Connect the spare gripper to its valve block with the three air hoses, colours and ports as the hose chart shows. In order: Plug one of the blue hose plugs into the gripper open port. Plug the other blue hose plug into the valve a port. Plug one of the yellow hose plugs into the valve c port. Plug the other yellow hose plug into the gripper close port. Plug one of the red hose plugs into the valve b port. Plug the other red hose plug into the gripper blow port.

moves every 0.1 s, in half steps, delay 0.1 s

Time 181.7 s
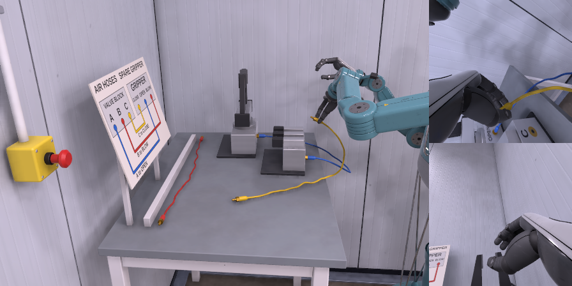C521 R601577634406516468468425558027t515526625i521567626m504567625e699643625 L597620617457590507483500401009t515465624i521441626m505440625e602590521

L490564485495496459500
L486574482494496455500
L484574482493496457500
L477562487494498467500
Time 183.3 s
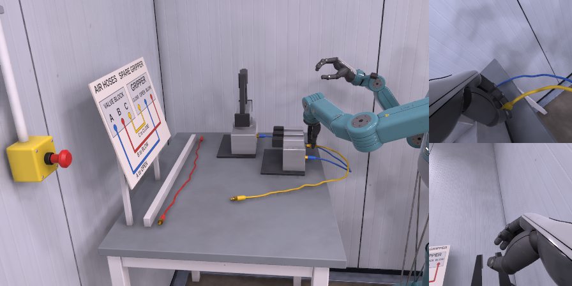C521 R601577634406516468468425558027t515526625i521567626m504567625e699643625 L590643613498600500487500401009t516465625i521441626m505441625e605599521

L496498499t502481493i499513495
L494498499500502500500t502480493i499514495
L490500499
L488500498500500502500
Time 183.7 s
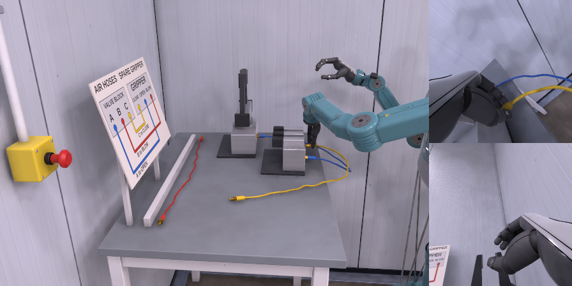C521 R601577634406516468468425558027t515526625i521567626m504567625e699643625 L589643613499600500486500401009t516465624i521441626m505441625e605599521

L488500498
L488500498
hold
hold
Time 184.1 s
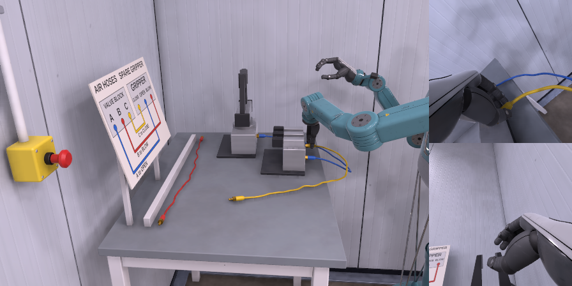C521 R601576634406516468468425558027t515526625i521567626m504567625e699643625 L588643613498600500486500401009t516465624i521441626m505440625e605599521

hold
hold
hold
L494500499t500488496i499510497m500504499
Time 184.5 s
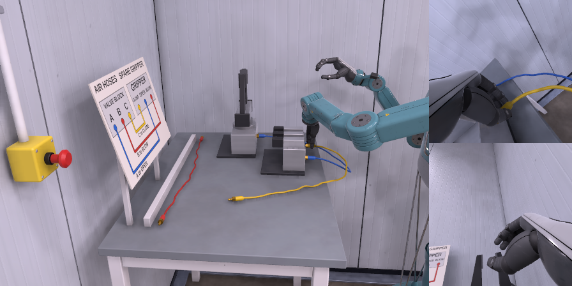C521 R601576634406516468468425558027t515526625i521567626m504567625e699643625 L588643613498600500486500401009t516465624i521441626m505440625e605599521

L496500499500500500500t500497499i500502499m500501499
L500502500500502498500t500501500i500499500m500499500
L506502499t500501500i500499500m500498500
L514504498498504498500t500502500i500498500m500498500
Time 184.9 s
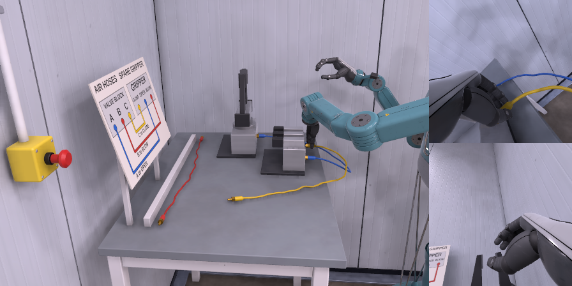C521 R601577634406516468468425558027t515526625i521567626m504567625e699643625 L588643613499600501485500401011t516466625i521439626m505439625e605599522

L519506496498504498500t500502500i500498500m500497500
L514506498t500503500i500497500m500497500
Lm500499500
hold
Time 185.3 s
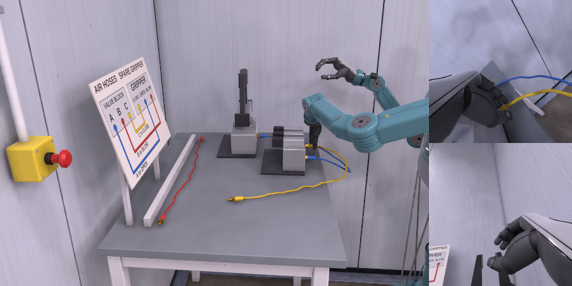C521 R601577634406516468468425558027t515526625i521567626m504567625e699643625 L591644612500600500483500401017t516468625i521437626m505436625e605600521

Lt499496500i500507499m499503500
Lt499494500i500509499m499505500
L502500500t499494500
Lt500498500i500506500m500505500
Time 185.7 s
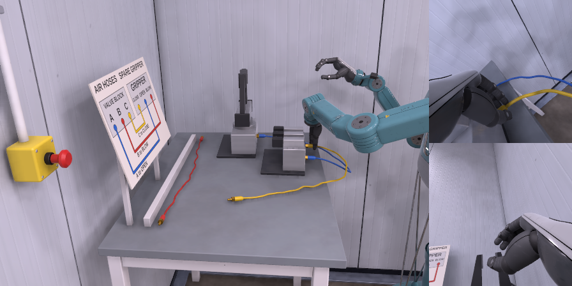C521 R601577634406516468468425558027t515526625i521567626m504567625e699643625 L591644612500600500483500401011t515466625i521442626m504439626e606600521

Lt501492497i499506498m500503499
Lt502477491i499514494m501508496
Lt504464484i498522489m501512494
Lt505462482i498524488m501513494
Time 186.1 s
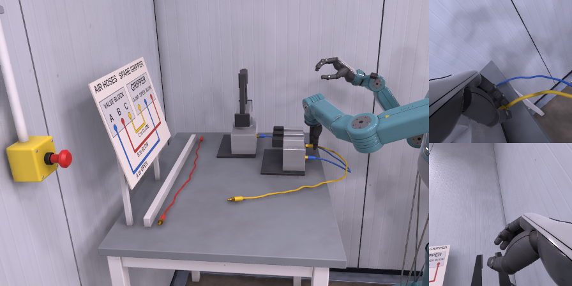C521 R601577634406516468468425558027t515526625i521567626m504567625e699643625 L591644612500600500483500401007t515465624i521446625m504441625e606600521

Lt503469487i498519492m500510496
Lt502474489i498516493m500509496
L498498500
L494498499t503473489i499518492m501510496
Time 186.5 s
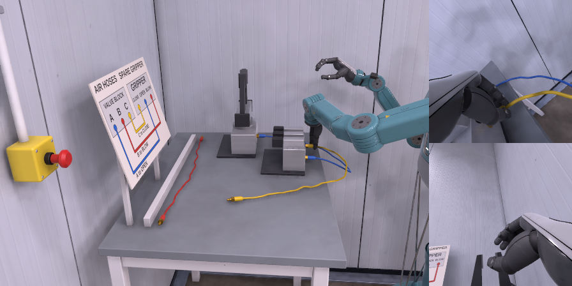C521 R601577634406516468468425558027t515526625i521567626m504567625e699643625 L592644612500600500484500401006t515464625i520445626m504441625e606600521

L490496499t504470486i500520491m501511495
L488496498t504466484i500522489m501512494
Lt505463482i500524488m500513494
hold
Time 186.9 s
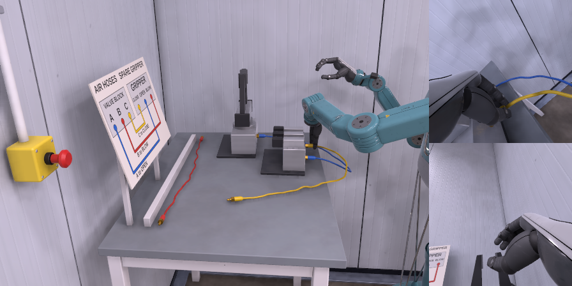C521 R601576634406516468468425558027t515526625i521567626m504567625e699643625 L591644612500600500483500401005t516464625i521445626m505441626e606600521

Lt504464481
Li497524488m501514493
L492500499
hold
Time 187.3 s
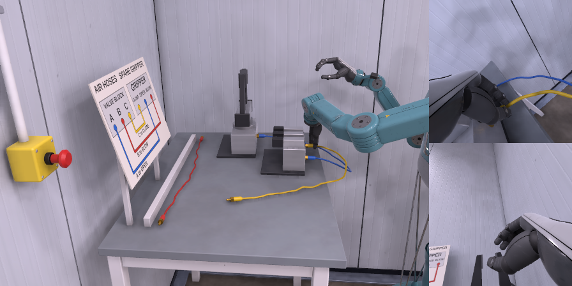C521 R601576634406516468468425558027t515526625i521567626m504567625e699643625 L591644612501600500483500401005t516463625i522445626m504441626e605600521

hold
L486500498502498502500
L482500498
L478498499499496504500
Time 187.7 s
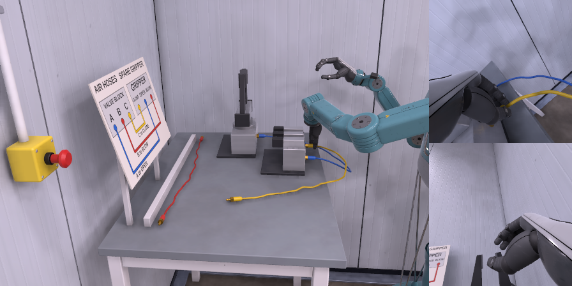C521 R601576634406516468468425558027t515526625i521567626m504567625e699643625 L591644612500600500483501401005t517463624i522445626m504441626e606600521

L474498499
L472500498
L470498496
L470498496
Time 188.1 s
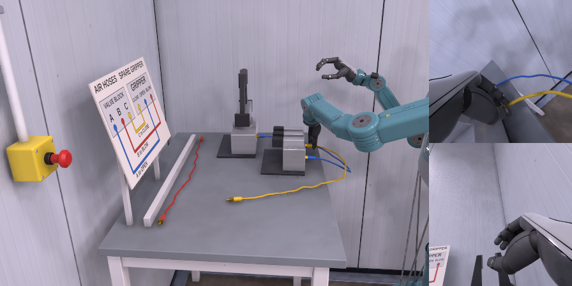C521 R601576634406515468468425558027t515526625i521567626m504567625e699643625 L590644612500600500484500401005t517462624i522445626m504440626e606600521

hold
hold
hold
hold
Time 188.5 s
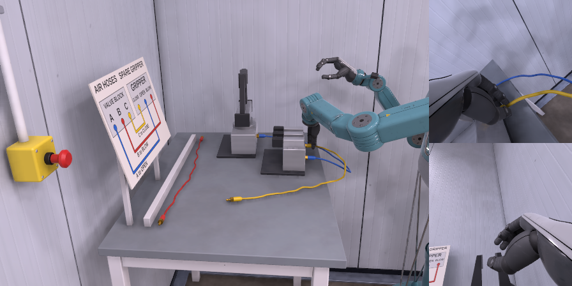C521 R601576634406515468468425558027t515526625i521567626m504567625e699643625 L589644612500600500483500401005t517463624i522445626m504440626e606599522

hold
hold
hold
hold
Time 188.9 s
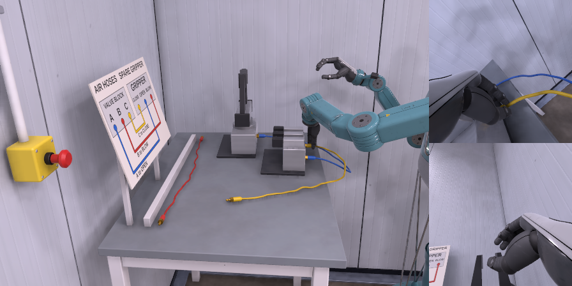C521 R601576634406515468468425558027t515526625i521567626m504567625e699643625 L589644612500600500483500401005t517463624i522445626m504440626e606599522

hold
hold
hold
hold
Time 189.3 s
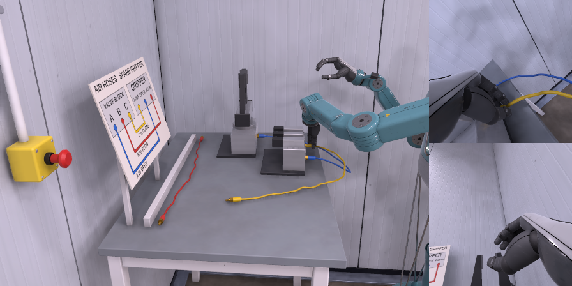C521 R601576634406515468468425558027t515526625i521567626m504567625e699643625 L589644612500600500483500401005t517463624i522445626m504440626e606599522

hold
hold
hold
hold
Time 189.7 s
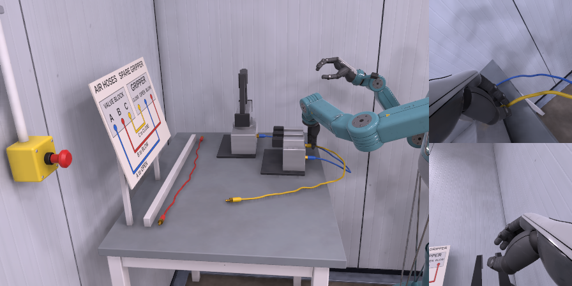C521 R601576634406515468468425558027t515526625i521567626m504567625e699643625 L589644612500600500483500401005t517463624i522445626m504440626e606599522

hold
hold
hold
hold
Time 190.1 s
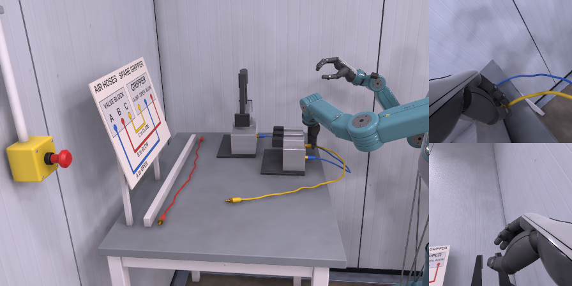C521 R601576634406515468468425558027t515526625i521567626m504567625e699643625 L589644612500600500483500401005t517463624i522445626m504440626e606599522

hold
hold
hold
hold
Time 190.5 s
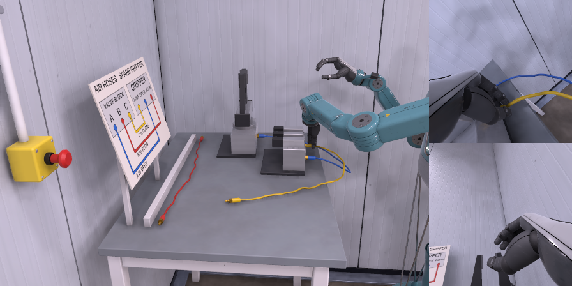C521 R601576634406515468468425558027t515526625i521567626m504567625e699643625 L589644612500600500483500401005t517463624i522445626m504440626e606599522

hold
hold
hold
hold
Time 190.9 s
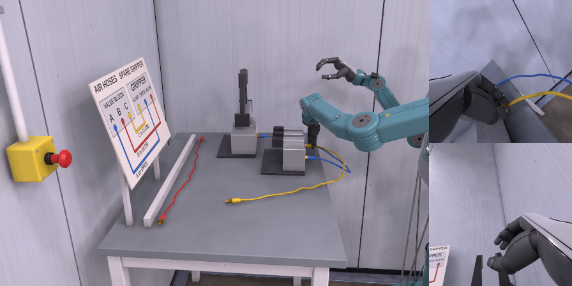C521 R601576634406515468468425558027t515526625i521567626m504567625e699643625 L589644612500600500483500401005t517463624i522445626m504440626e606599522

hold
hold
L484500498502498502500
L492500499500500500500
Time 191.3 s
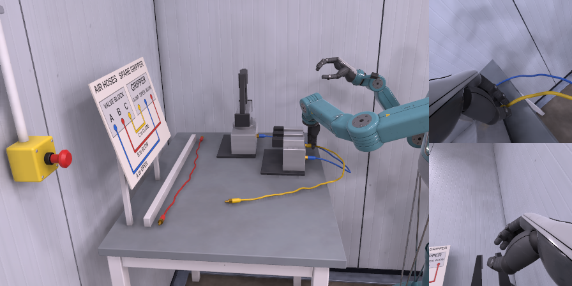C521 R601576634406515468468425558027t515526625i521567626m504567625e699643625 L589644612500600500483500401005t517463624i522445626m504440626e606599522

L500500498
L508500497
L510500497
Lt503465482
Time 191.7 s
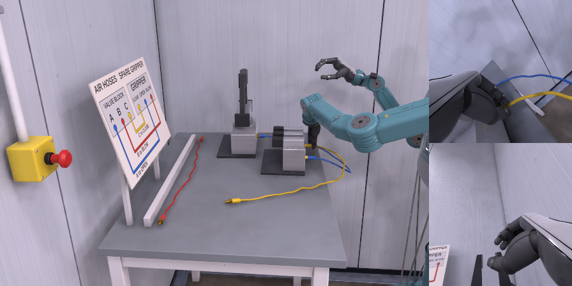C521 R600577634407516468468425558027t515526625i521567626m504567625e699643625 L590644612500600500483500401004t516462624i521446626m504440626e605600521

L506500499500500500500t502475488i498516492m501510495
L502500500t500493497i499502498m500502498
Lt499507500i501491500m500496499
L500500500t500508500i501490500m500495499
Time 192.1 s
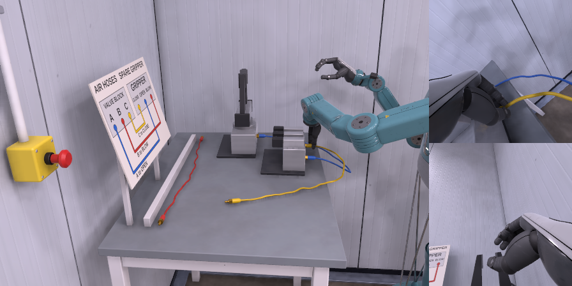C521 R601577634406516468468425558027t515526625i521567626m504567625e699643625 L590644612500600500483500401007t515463624i519444625m504440626e605600521

Lt500509500i502491500m500496500
Lt500505500i501496500
Lt500501500
Li500501500m500501500
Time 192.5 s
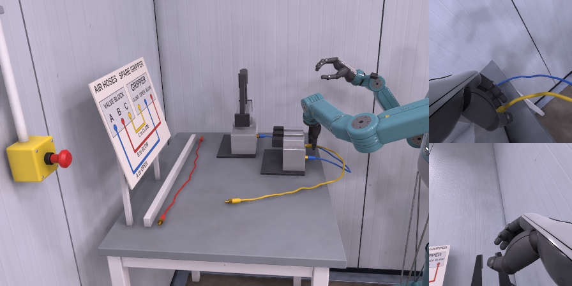C521 R601577634406516468468425558027t515526625i521567626m504567625e699643625 L590644612500600500483500401021t515471624i522435625m504435625e606600521

Lm500501500
R495498505500500498500 L502496500t500503500i500498500m500498500
R488496515503500492500e491490539 L504488499m500497500
R480492528508502487500e483478570 L508474497
R473490541510504481500e471470581 L515458496e487478490
R470490543509504481500e467468568 L518448486502500502500
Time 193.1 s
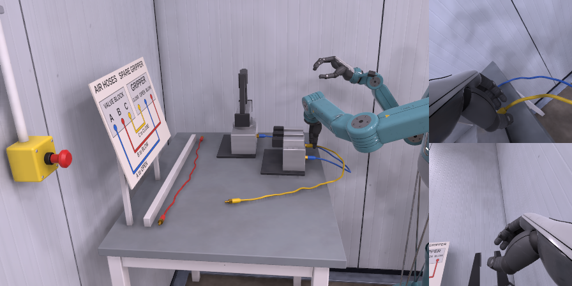C521 R598576636407521469464426557027t515526625i521567626m504567625e697641632 L591641611500600500483500401025t515474624i522433625m504433625e605599520

R473492535506502485500 L516446468505500507500
R483494520506502489500 L509456443510498513500
R493496509 L503474418513496522500
L497494395519494527500
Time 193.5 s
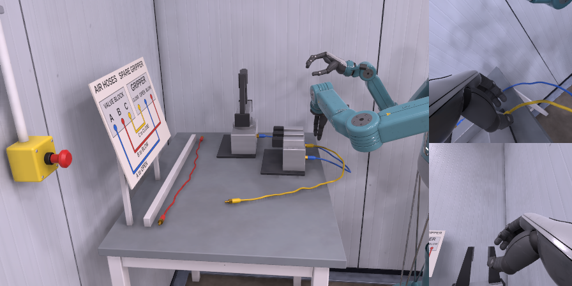C521 R593575644410533472457427553027t515526625i521567626m504567625e691635644 L594631605494600504484503401026t515474624i522433625m504433625e602596511

L491504380522494531500
L490510374522494533500
L488512373522494533500
L486514373522494533500
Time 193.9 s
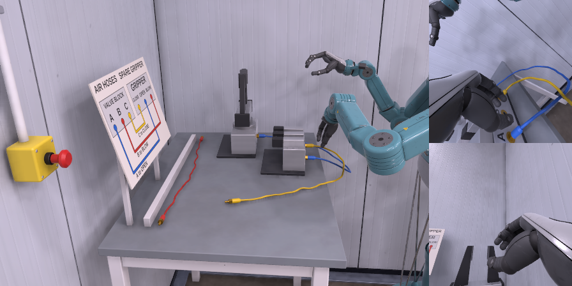C521 R593575644410534473457427553027t515526625i521567626m504567625e691635644 L592631582472594518487514402026t515474624i522433625m504433625e606600480

L484514373520492531500
L475514378517492528500
L462514386509490523500
L447514394502488516500
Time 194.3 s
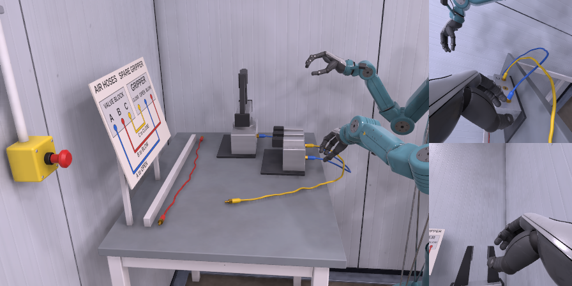C521 R593575644410534473457427553027t515526625i521567626m504567625e691635644 L587633557451582529487526404026t515474624i522433625m504433625e622597450

L432512401497486510500
L421512405491484505500
L417510409490482503500
L417510409490482501500
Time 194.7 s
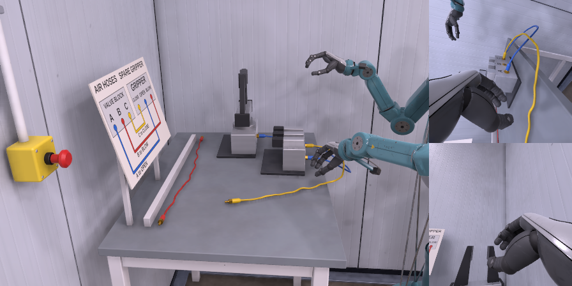C521 R593575644410534473457427553027t515526625i521567626m504567625e691635644 L574635535442578523494524403026t515474624i522433625m504433625e630586439

L415510408490482501500
L420508415490484501500
L433508429490486501500
L449506445492488501500
